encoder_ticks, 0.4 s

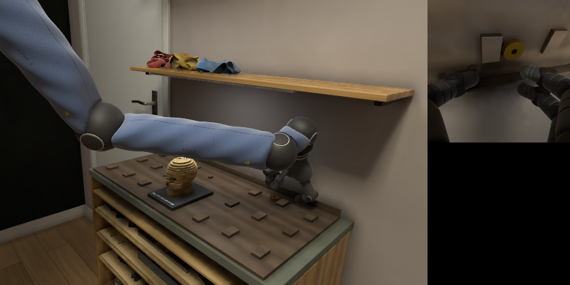R joints 32 2 70 76 -52 -88 -90, 773 -660 38, 48 18 -86, 19 93 31, 59, tips 0 -41 168, 15 40 169, -15 40 169. Torso joints 946. Base. Camera -102 -880 441, 84 47 -28, 50 -86 4
2415,2073,2849,2914,1459,1049,1021,59,0,-41,168,15,40,169,-15,40,169,946,0,0,2048

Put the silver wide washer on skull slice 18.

2421,2084,2868,2902,1450,1042,1014,64,0,-47,169,15,40,169,-15,40,169,946,0,0,2048
